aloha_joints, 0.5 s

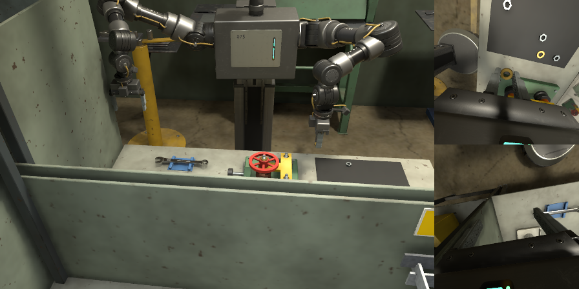R joints -14 120 4 121 -64 18 130, 362 -518 205, 0 0 -100, 0 100 0, 110. L joints 111 32 -118 111 -68 10 73, 497 242 135, 1 0 -100, 100 -7 1, 26. Torso joints 730. Camera 1691 -22 1019, -80 -8 -60, -7 100 -4
[1.929, 0.558, -2.062, 1.939, -1.188, 0.172, 1.275, 0.24, -0.249, 2.088, 0.067, 2.108, -1.125, 0.322, 2.265, 1.00, 0.730]

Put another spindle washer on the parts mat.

[1.735, 0.623, -2.143, 1.882, -1.078, -0.014, 1.150, 0.01, -0.246, 2.087, 0.065, 2.109, -1.127, 0.321, 2.264, 1.00, 0.730]
